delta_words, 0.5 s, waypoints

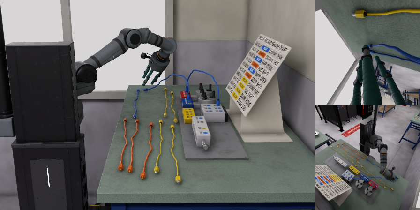R -62 517 2155, -40 75 53, 45 66 -60, 52. Base. Camera 1444, 0 29 96, 100 1 0

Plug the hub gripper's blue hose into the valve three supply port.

R left 3 down 17 away 6 tipaway 1 B500500500
